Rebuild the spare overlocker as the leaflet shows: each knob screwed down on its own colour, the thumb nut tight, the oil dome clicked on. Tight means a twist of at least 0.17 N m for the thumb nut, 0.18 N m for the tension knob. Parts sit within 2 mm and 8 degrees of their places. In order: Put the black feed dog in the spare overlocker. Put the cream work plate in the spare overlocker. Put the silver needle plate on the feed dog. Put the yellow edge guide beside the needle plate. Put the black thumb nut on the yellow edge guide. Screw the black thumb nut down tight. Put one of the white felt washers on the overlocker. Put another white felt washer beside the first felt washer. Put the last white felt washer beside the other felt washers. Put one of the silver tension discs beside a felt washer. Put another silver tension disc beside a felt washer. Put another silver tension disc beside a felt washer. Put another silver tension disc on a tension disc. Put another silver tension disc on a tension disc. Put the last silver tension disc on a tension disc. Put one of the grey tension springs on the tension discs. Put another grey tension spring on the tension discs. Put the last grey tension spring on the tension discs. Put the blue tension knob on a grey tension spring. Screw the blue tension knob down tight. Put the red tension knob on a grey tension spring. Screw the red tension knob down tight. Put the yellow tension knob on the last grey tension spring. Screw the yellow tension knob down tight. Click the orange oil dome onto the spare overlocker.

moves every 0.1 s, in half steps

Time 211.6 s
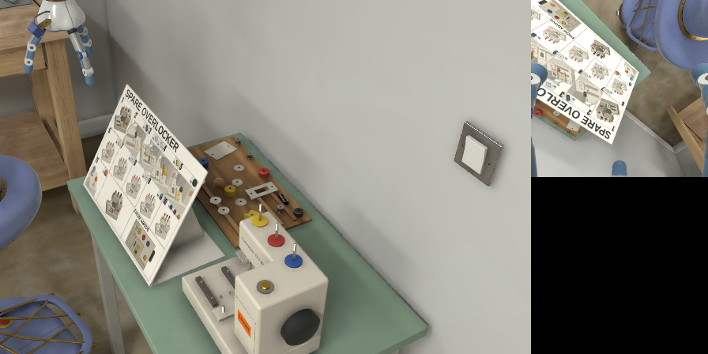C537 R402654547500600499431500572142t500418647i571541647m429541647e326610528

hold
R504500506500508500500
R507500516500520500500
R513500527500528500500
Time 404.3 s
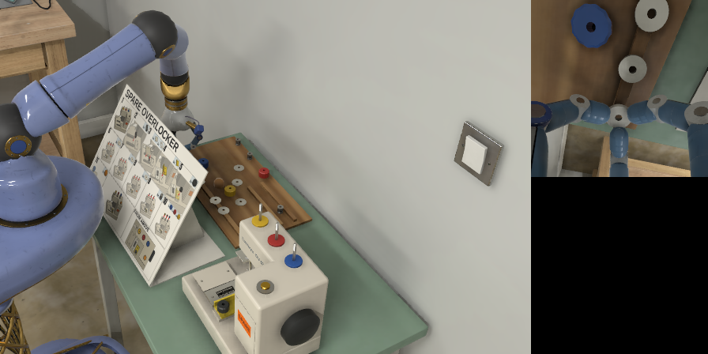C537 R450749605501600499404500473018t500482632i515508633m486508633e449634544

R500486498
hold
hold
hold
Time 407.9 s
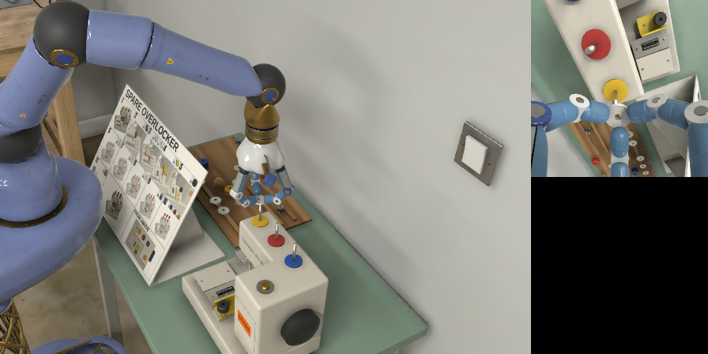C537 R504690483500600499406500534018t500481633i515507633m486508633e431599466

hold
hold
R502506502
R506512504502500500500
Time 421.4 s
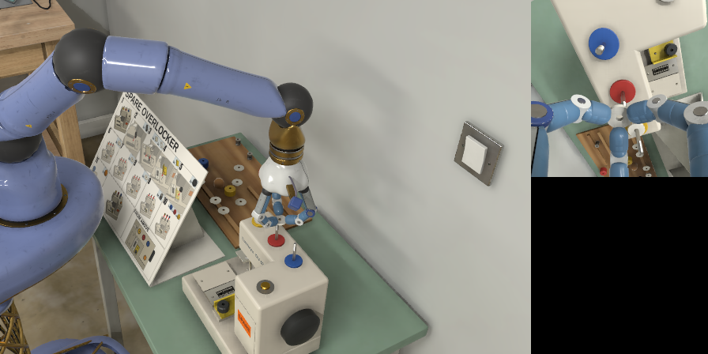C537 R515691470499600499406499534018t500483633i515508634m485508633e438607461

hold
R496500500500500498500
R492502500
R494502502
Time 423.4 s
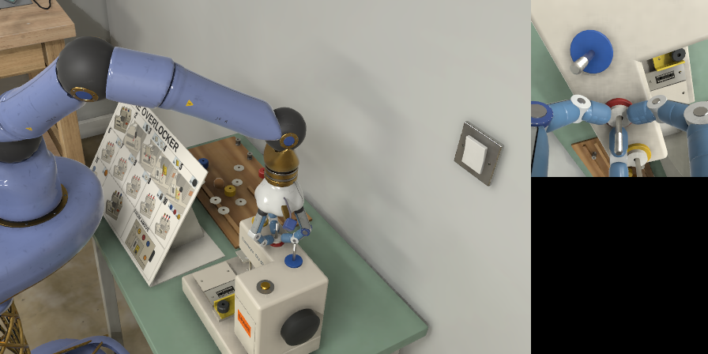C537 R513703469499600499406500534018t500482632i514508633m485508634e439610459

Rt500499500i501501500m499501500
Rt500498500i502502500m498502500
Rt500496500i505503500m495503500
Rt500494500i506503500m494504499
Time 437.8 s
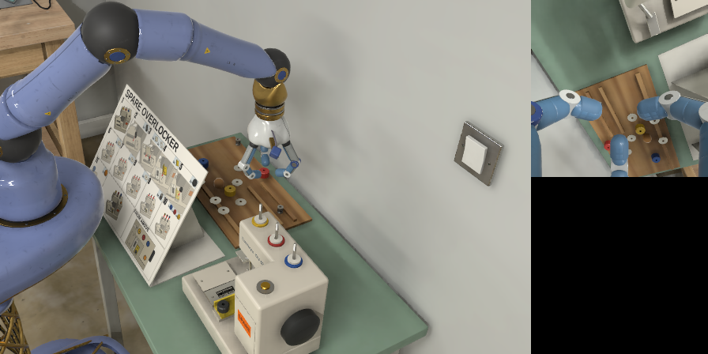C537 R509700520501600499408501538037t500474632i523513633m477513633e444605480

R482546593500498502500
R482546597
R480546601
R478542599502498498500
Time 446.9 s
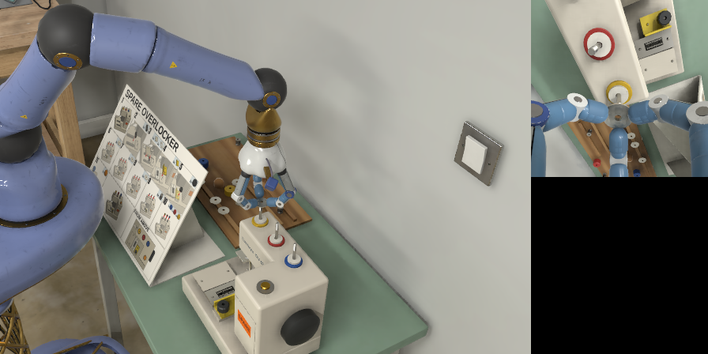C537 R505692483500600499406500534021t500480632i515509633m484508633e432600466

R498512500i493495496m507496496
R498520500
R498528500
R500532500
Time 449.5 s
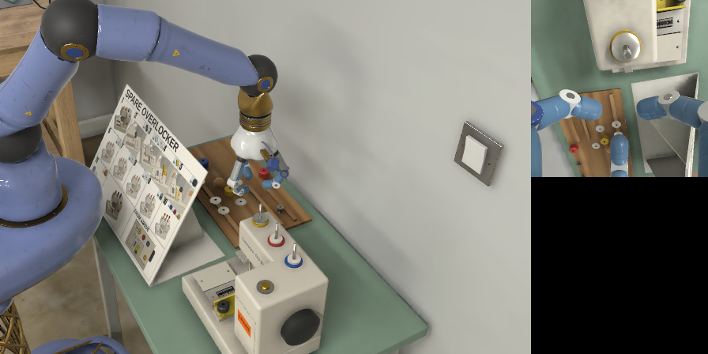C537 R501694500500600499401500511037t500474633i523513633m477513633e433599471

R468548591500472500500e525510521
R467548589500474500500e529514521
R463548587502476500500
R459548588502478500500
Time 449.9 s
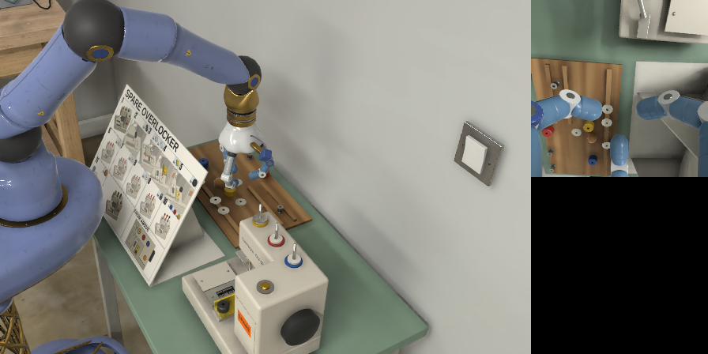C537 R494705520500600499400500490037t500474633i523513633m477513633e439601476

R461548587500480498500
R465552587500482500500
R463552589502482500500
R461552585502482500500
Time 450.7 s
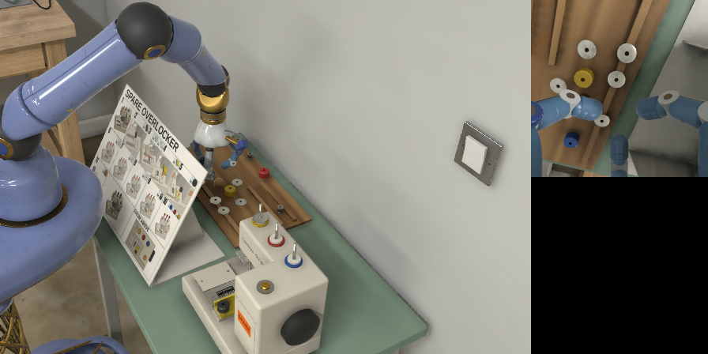C537 R477728558501600499407500463037t500474633i523513633m477513633e453613502

R457560578502480500500
R463568573502482500500
R470570553500484498500
R477564533500486498500
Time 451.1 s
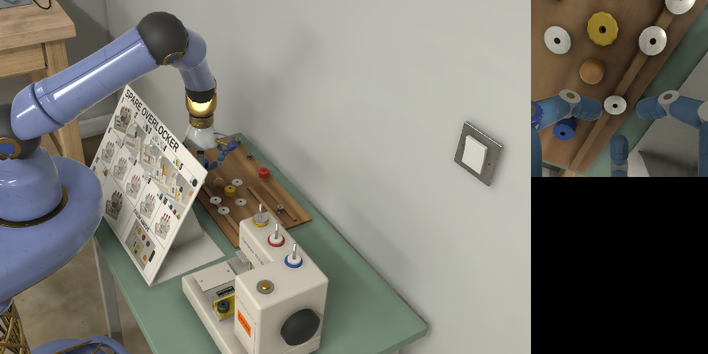C537 R469743573500600498413500450037t500474633i523513633m477513633e458624517

R487538516
R496512504502498500500
hold
hold
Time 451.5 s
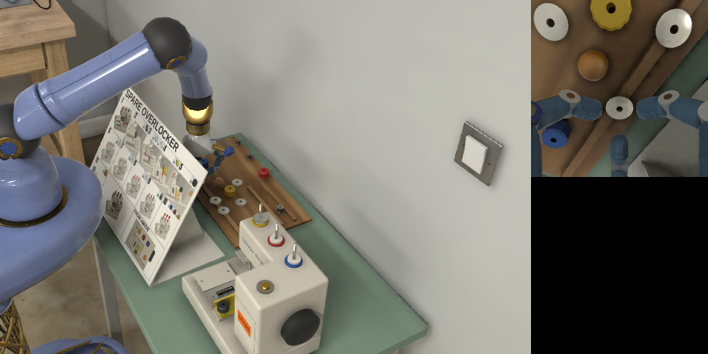C537 R467748575500600499415500447037t500474633i523513633m477513633e459627520

R500510500e506510496
R500522502
R500520502
R500512500
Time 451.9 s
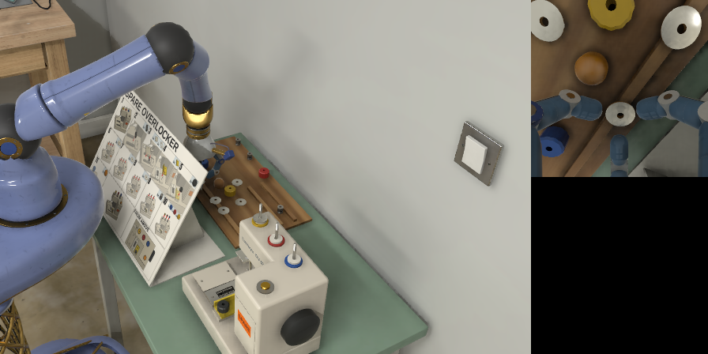C537 R467752575500600499415500447037t500474633i523513633m477513633e460630521

R500504500
hold
R500500500
Rt500505500i495498500m505498500
hold
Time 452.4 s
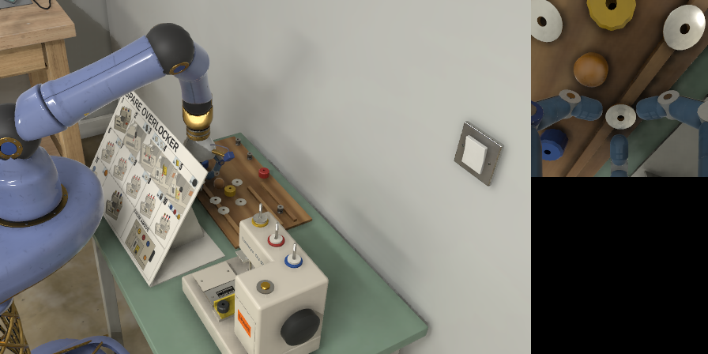C537 R467752575501600499415500447035t500475633i522512633m478513633e460630521

Ri495497500m505497500
Rt500503500i495497500m505497500
Rt500503500i495497500m504497500
Rt500503500i495497500m505497500
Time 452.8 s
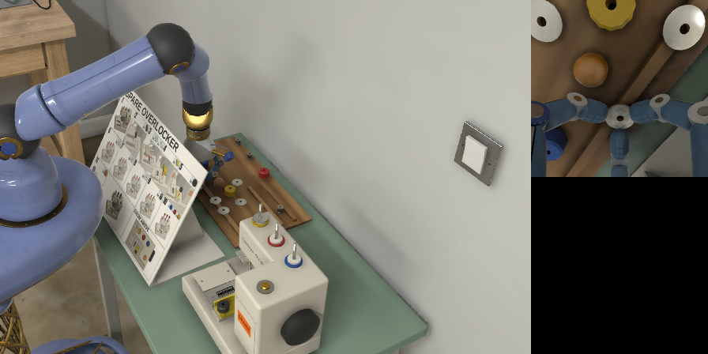C537 R467752575501600499415500447022t500480633i516509633m484509633e460630521

Rt500504500i495497500m505497500
Rt500501499i497498498m503498498
Rt500503497i494497495m506497495
Rt500505496i492495493m508495493
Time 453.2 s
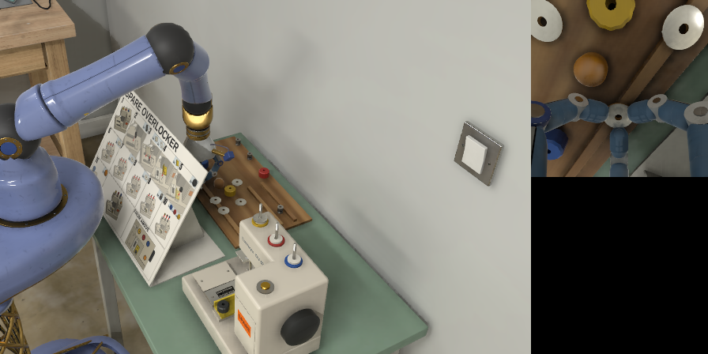C537 R467752575501600499415500447021t500480633i515508634m484509634e460630521

Rm508496494
hold
hold
R500492500
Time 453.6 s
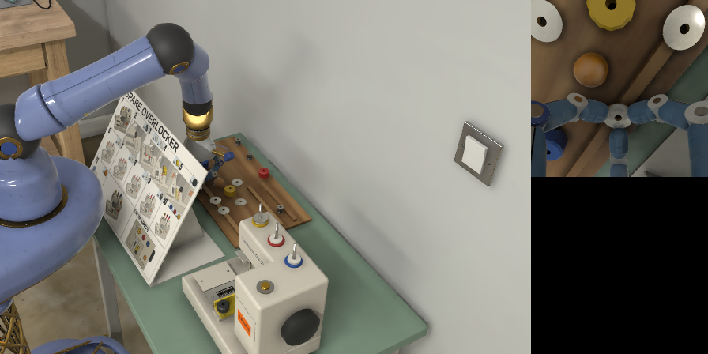C537 R467752575501600499415500447021t500480633i515508633m484509633e460630521

R500486500
R498484498
R498484498
R500486500
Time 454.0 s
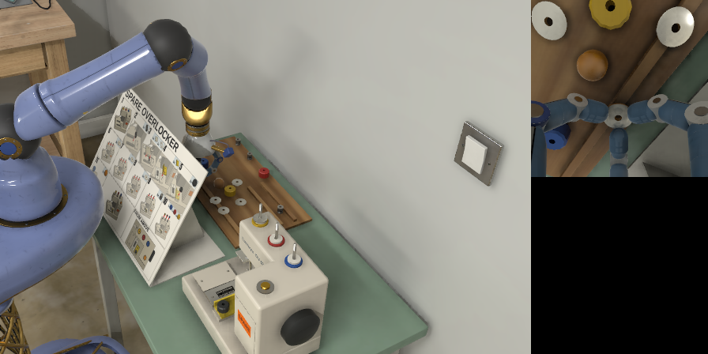C537 R467749575501600499415500447021t500480633i515508633m484509633e459628520

R500488500
R500492500
hold
hold
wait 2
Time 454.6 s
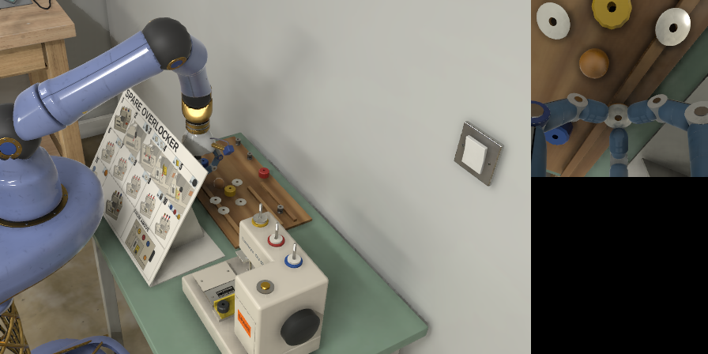C537 R467747575501600499415500447021t500480633i515508633m484509633e459627519

R517476473500506500500
R534454445500512500500
R541446428500516500500
R541446422500518500500
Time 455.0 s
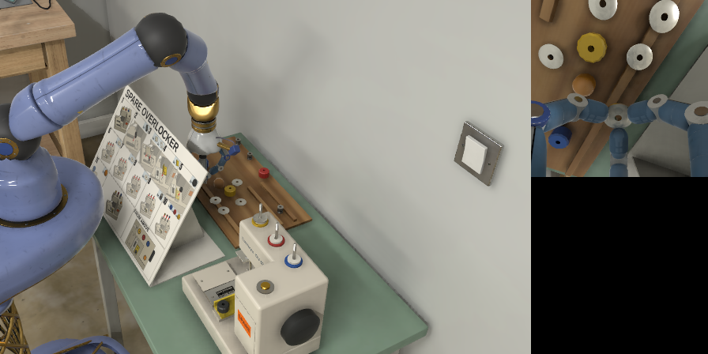C537 R473739565501600500411501454021t500480633i515508633m484509633e457620509

R541442420500520500500
R543436422500520500500
R541436420498520502500
R537438417498518502500
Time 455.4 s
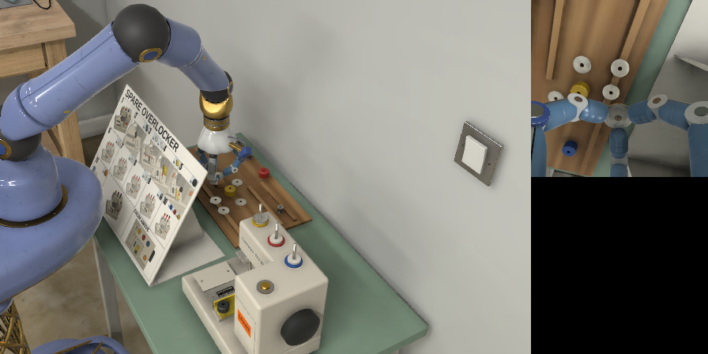C537 R482726547501600500405501468021t500480633i515508633m484509633e451610494

R537444419500518500500
R537448421500520500500
R537446417498520502500
R539442415498518502500e468482449
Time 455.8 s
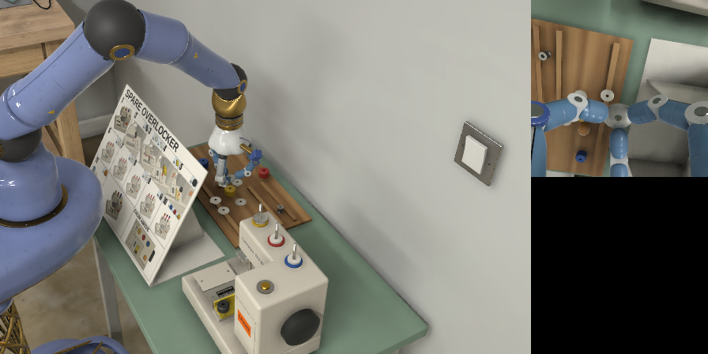C537 R490713529501600499402501482021t500480633i515508633m484509633e443604482

R541442418500520500500
R541444422500520500500
R539442421498520502500
R539440417498520500500
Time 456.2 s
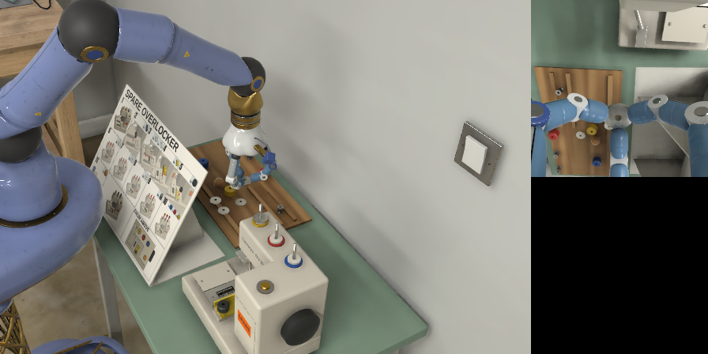C537 R498700511500600499400500498021t500480633i515508633m484509633e437600473

R537444415500520500500
R535446413500522500500
R535452411498522500500
R536462407498522500500
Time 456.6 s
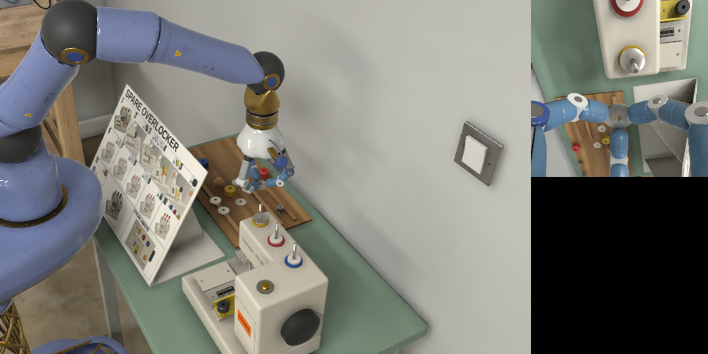C537 R506688492501600499401501514021t500480633i515508633m484509633e433599468

R536480405500524502500
R532496407500526502500
R523520433498522500500
R513536462498514498500
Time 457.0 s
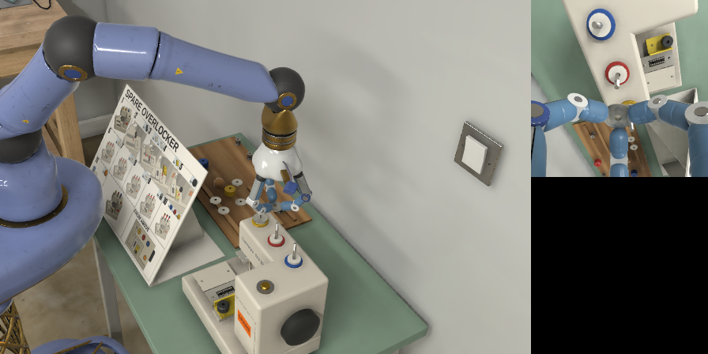C537 R512687473500600500405500532021t500480633i515508633m484509633e435604463

R509526484498506498500
R502510496
Ri493495495m509497494
hold
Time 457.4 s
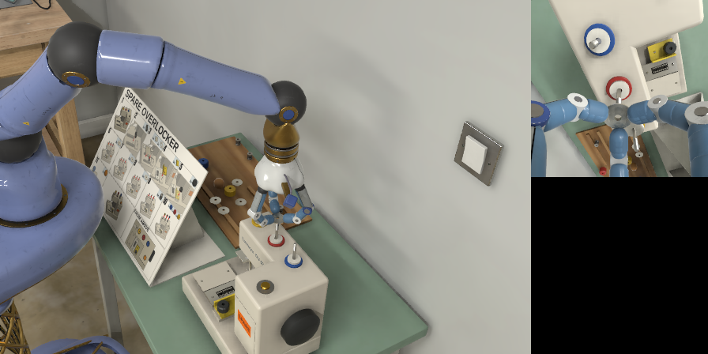C537 R513691471500600499406501534021t500480633i515508633m484509633e436605462

hold
R500502496
R502506492
hold
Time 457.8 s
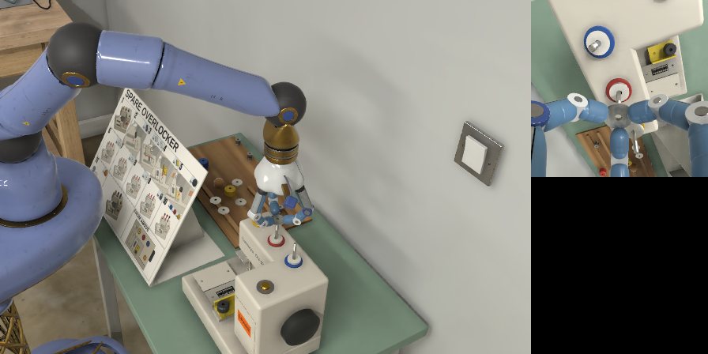C537 R513692470500600499406501534021t500480633i515508633m484509633e436605461

hold
hold
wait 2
R498500500
R498502500
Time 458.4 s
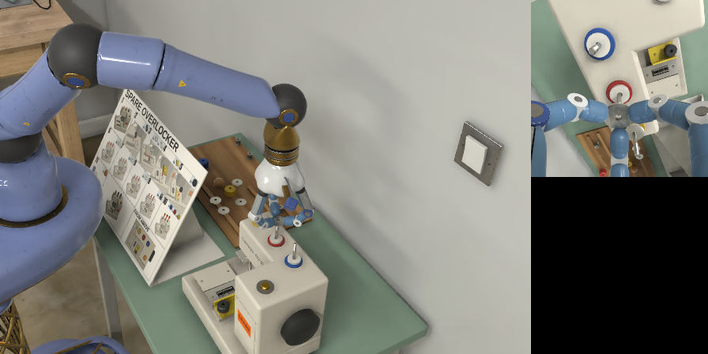C537 R513692470500600499406501534021t500480633i515508633m484509633e436605461

R498506500
R500514498
R500522498
R500530500e508514488
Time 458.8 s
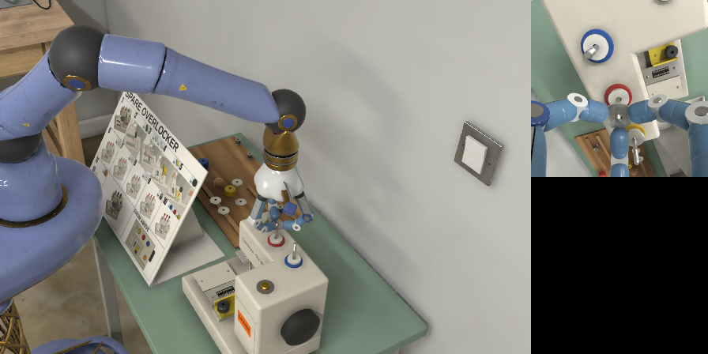C537 R513695469500600499406501534021t500480633i515508633m484509633e437606461

R500534502t500506496m508496495
R498532500
R498522500
R500510498500502500500t500504497i494497497m506497497
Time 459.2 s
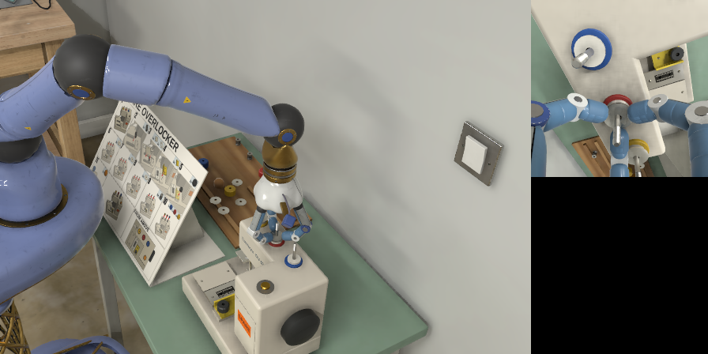C537 R513701470500600499406501534021t500480633i515508633m485509633e438609459

Rt500502499i498499499m502499499
R500500500t500499500i501500500m500501500
Rt500498500i502501500m499501500
Rt500497500m498501500
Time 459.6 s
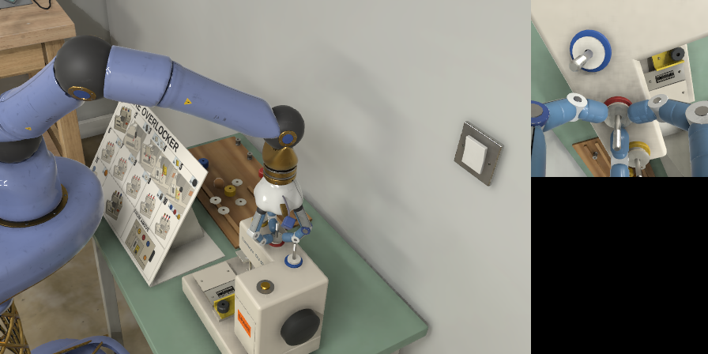C537 R513702469500600499406501535022t500479633i516508633m484509633e439609459

Rt500495500i506503500m495503500
Ri506504500m494503500
hold
hold
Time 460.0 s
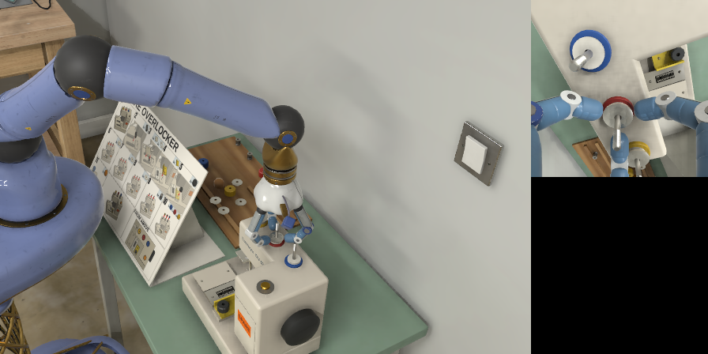C537 R513702469500600499406501535034t500474633i522512633m479512633e439609459

hold
hold
hold
R500468498
R500438498500498500500
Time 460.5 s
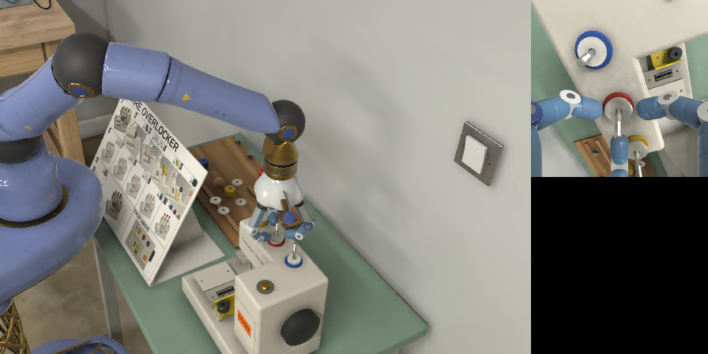C537 R513697469500600499406501535036t500474633i522513633m478513633e438608459

R494436510500496500500
R487452528500492500500
R472476559500488502500
R459500582500486502500
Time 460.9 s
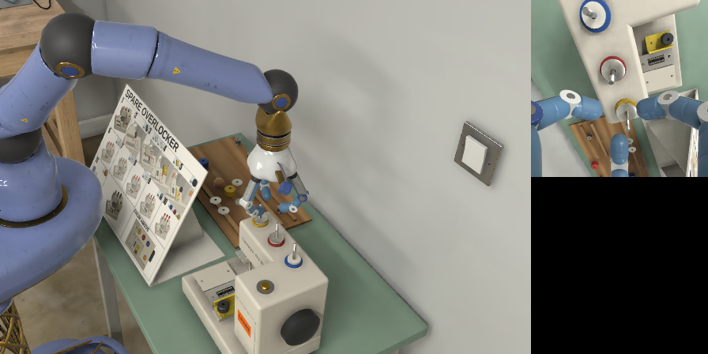C537 R509689478500600499404501528036t500474633i522513633m478513633e433602463

R458520590500486500500
R465534589502486500500
R471542589502484500500
R472548593500482502500
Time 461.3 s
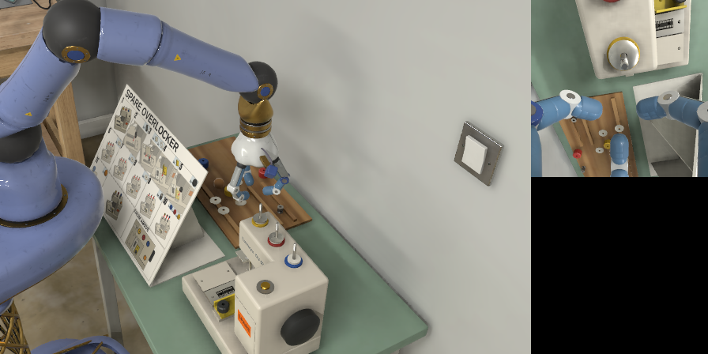C537 R501697498501600499401501516036t500474633i523513633m478513633e433599469

R473552589500482500500
R475554581502482500500
R477556583502482500500e537522523
R477558587502484500500e541526532
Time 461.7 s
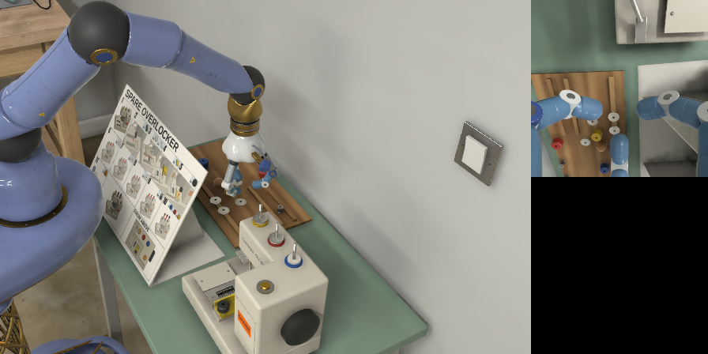C537 R496709518500600499400500502036t500474633i522513633m478513633e441603476

R475560581500486500500e539526538
R471560577500486500500
R469560575502488498500
R465562575502490498500
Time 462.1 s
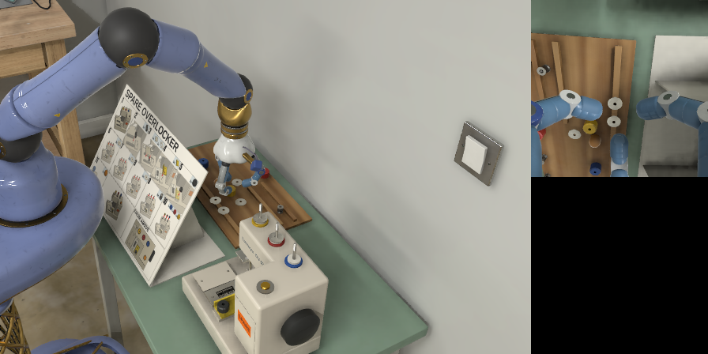C537 R490723535500600499400500493036t500474633i522513633m478513633e449609485

R461564577500490500500
R463566577500488500500
R461570571500488498500
R462570559502490498500
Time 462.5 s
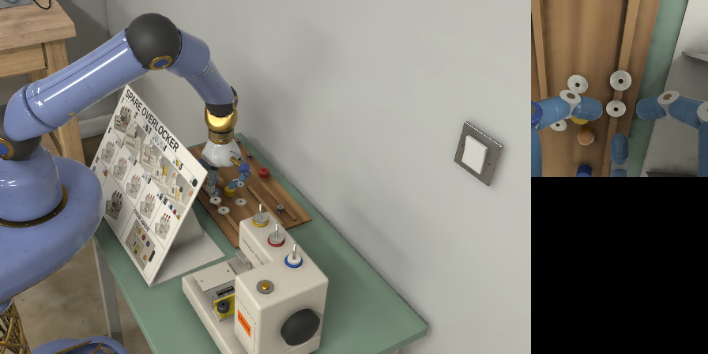C537 R482739551500600499401500484036t500474633i522513633m478513633e456617499

R472568545502490500500
R487560530500492500500
R493536516
hold
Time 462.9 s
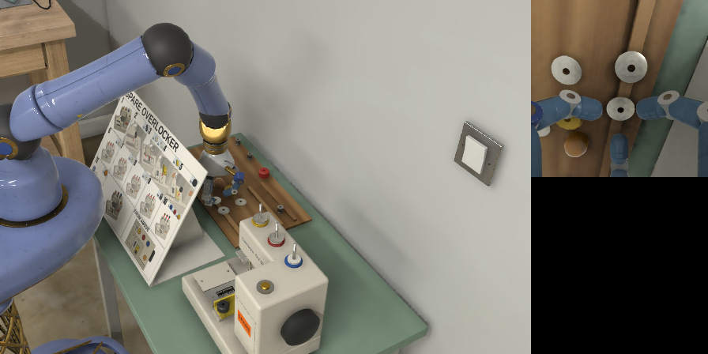C537 R479749557500600499402500480036t500474633i522513633m478513633e460625508

hold
hold
R502508498
R500516498
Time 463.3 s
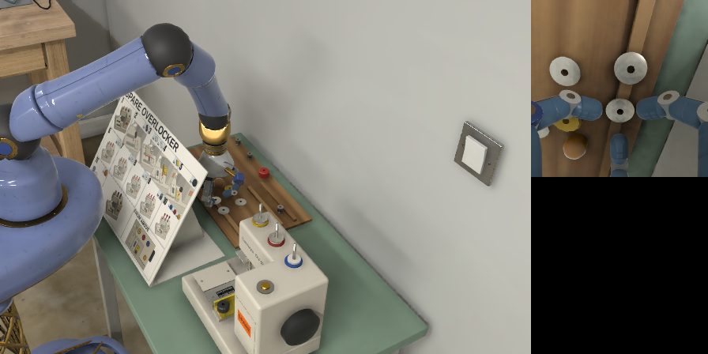C537 R479750556500600499402500480036t500474633i522513633m478513633e460625508

R500514498
R500508498
R500504498
hold
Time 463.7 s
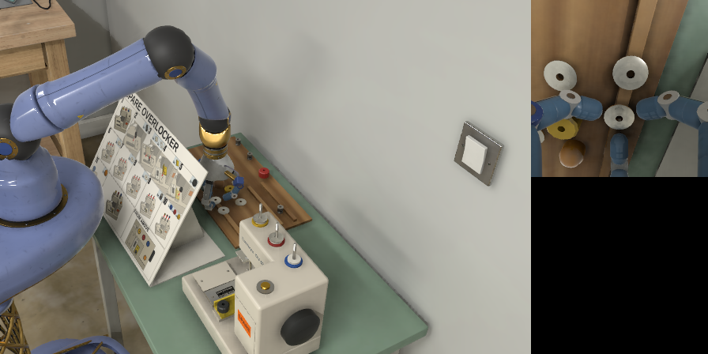C537 R479752556500600499402500480036t500474633i522513633m478513633e461627509

hold
Rt500504500i497498500m503498500
Rt500506500i495497500m505497500
Rt500506500
Rt500504500i495497500m505497500
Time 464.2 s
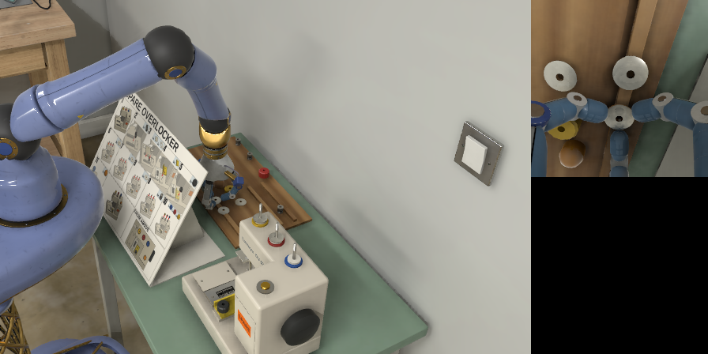C537 R479752556500600499402500480025t500480633i518510633m482510633e461627509

Rt500503500i495497499m505497499
Rt500503500i495497500m505497500
Rt500499499i499500499m501500499
Rt500501498i496498497m504498497
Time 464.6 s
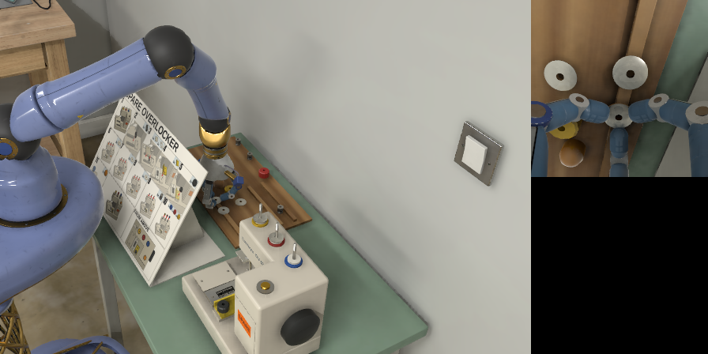C537 R479752556500600499402500480021t500481633i516509634m484509634e461626509

Rt500503497i493497495m507497495
Rt500505497i492496495m508496495
hold
hold
R502492500
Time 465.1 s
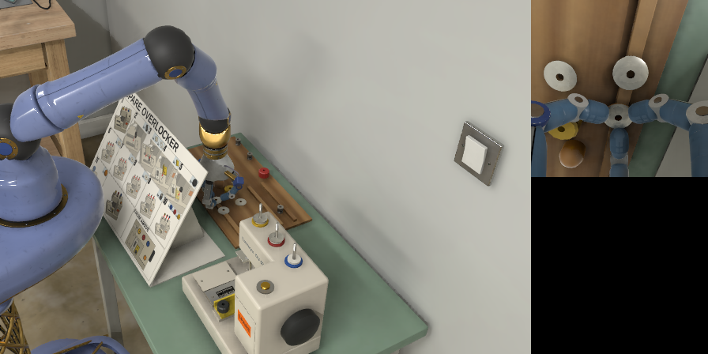C537 R479752556500600499402500480021t500480632i516509633m484509633e461627509

R502484500
R500482498
R500484498
R502486500
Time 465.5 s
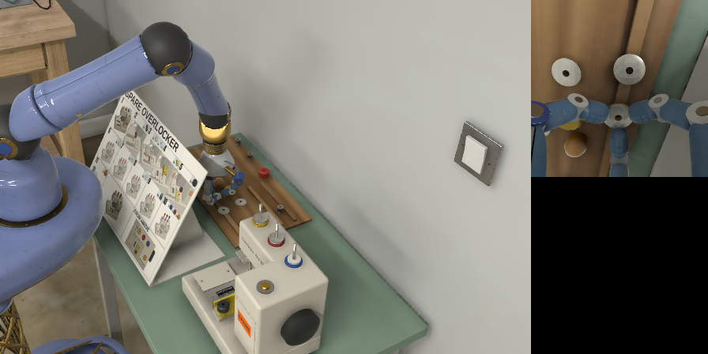C537 R479748556500600499402500480021t500480632i516509633m484509633e460624508

R502488500
R502492500
R500496500
hold
hold
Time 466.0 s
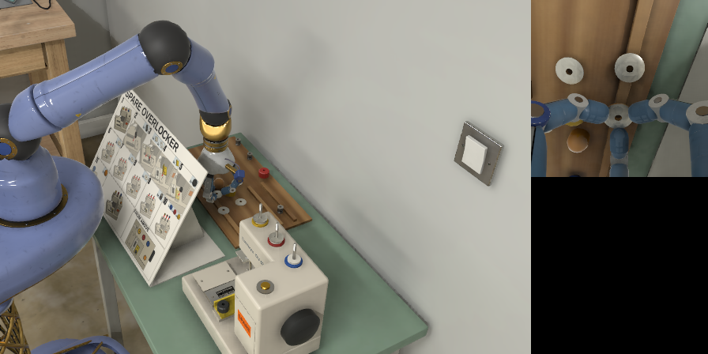C537 R479747556500600499402500480021t500480632i516509633m484509633e460623507

R511478476500504500500
R522456453500508500500
R528440437500510500500
R535432429500512500500
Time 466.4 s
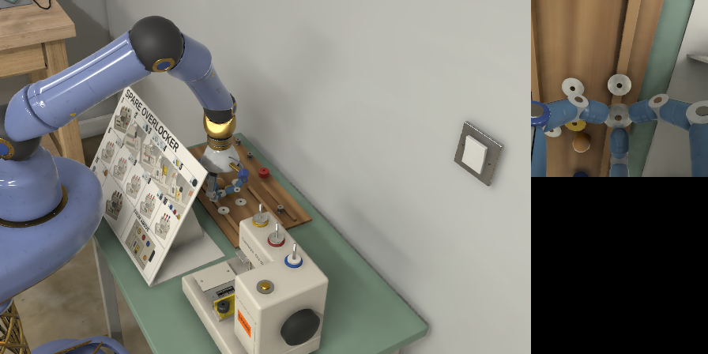C537 R483739547501600499401501485021t500480632i516509633m484509633e457617499

R539428423500512500500i492495495m508495495e471462425
R537428421500512502500
R535430425500512502500
R533430427500514502500
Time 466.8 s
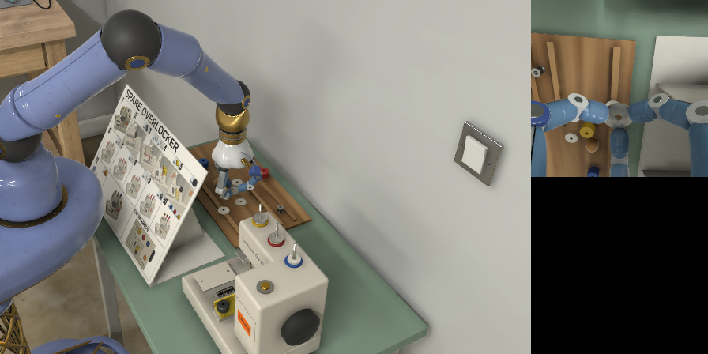C537 R491723530501600499400501494021t500480632i516508633m485509633e449609484

R535432427500514500500
R537432427500512500500
R535430427498512502500
R535430427498514502500
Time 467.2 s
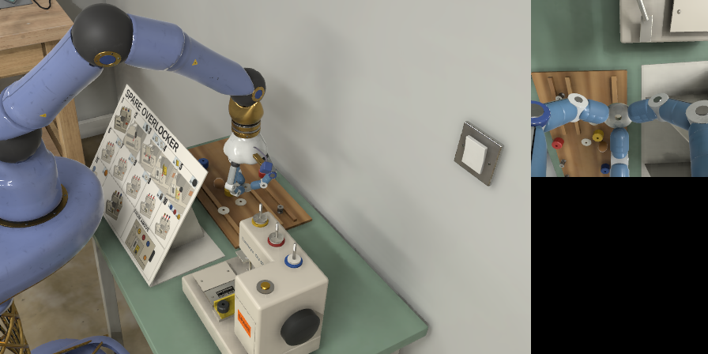C537 R498707514500600499400501504021t500480632i516508633m485509633e441603475

R533434425500514500500
R533438423500514500500i491497495m507494495
R537440421498514502500
R541446420498514502500
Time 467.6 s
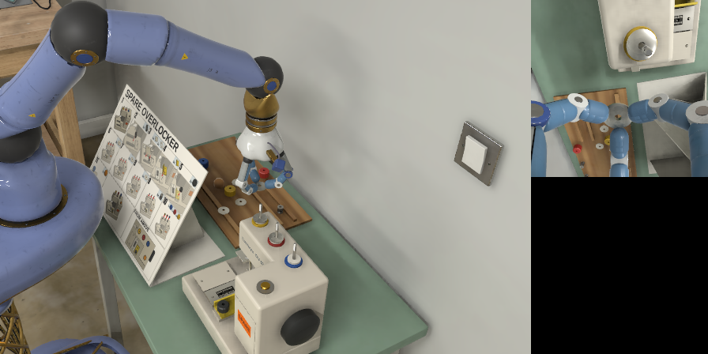C537 R506693497500600499401500515021t500480633i516508633m484509633e436601470

R541456416500512500500
R538464409500512500500
R538476405498512500500
R538490403498512500500e517532467
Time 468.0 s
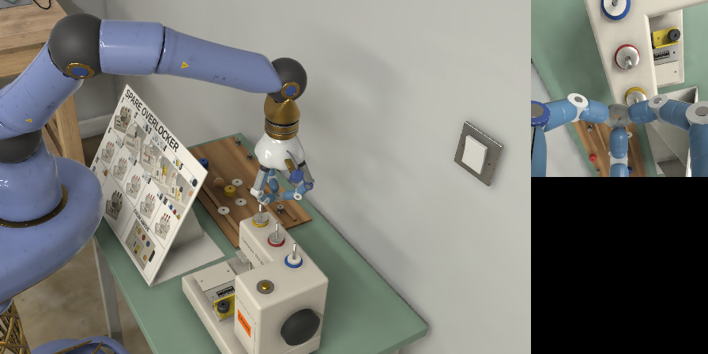C537 R514685477500600499403500524021t500480633i515509633m484508633e436604464

R536500403500512500500
R534510407500512500500
R525526435498510500500
R513538464498508498500i493495495m508494494
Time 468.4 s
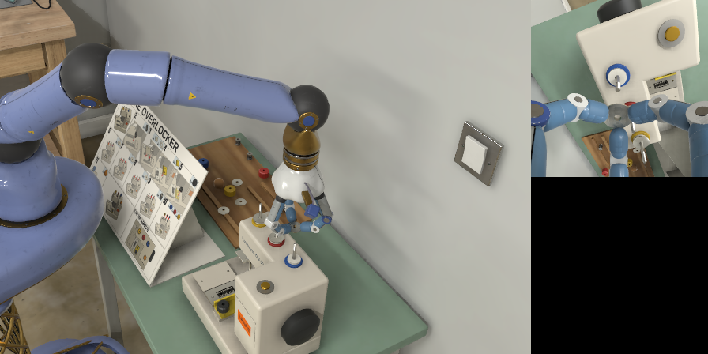C537 R521687458499600500405499532021t500480633i515509633m484508633e441612458

R507528484
hold
hold
hold
